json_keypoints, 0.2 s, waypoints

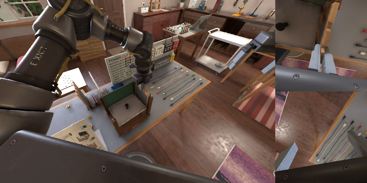R 520 -361 1233, 0 0 -100, 0 100 0, 110. L 525 70 1009, 0 0 -100, 74 -67 0, 5. Base. Head 12 50. Camera 126 15 1455, 63 13 -77, 21 -98 0
{"right": {"points": [520.2, -361.1, 1352.6, 520.1, -426.1, 1232.5, 520.1, -296.1, 1232.6]}, "left": {"points": [525.2, 70.5, 1129.3, 534.7, 61.8, 1009.3, 515.8, 79.0, 1009.3]}, "base": [0.0, 0.0, 0.000], "head": [0.207, 0.874]}

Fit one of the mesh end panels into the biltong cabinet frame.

{"right": {"points": [520.0, -361.1, 1352.6, 519.9, -426.0, 1232.6, 520.0, -296.0, 1232.6]}, "left": {"points": [525.6, 71.6, 1110.4, 533.1, 64.7, 990.4, 518.3, 78.1, 990.4]}}
